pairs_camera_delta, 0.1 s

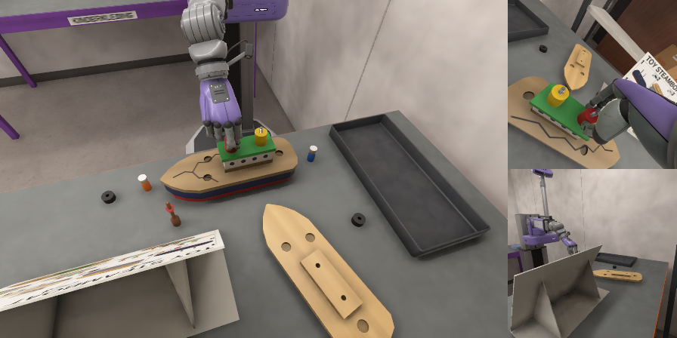R -51 -68 594, -1 62 79, 30 75 -59, 23, tips 15 28 122, 24 65 123, 6 66 122, -8 30 74, -17 32 66. Base. Camera 574, 1 -62 -79

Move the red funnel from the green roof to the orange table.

position x=+0 y=+0 z=+0 grip=-15 thumb thumb_x=+1 thumb_y=+12 thumb_z=-3 index index_x=-1 index_y=-7 index_z=-1 middle middle_x=+0 middle_y=-7 middle_z=-2 ring ring_x=+0 ring_y=-1 ring_z=-3 little little_x=+1 little_y=-1 little_z=-4 | base forward=+0 left=+0 turn_left=+0.0
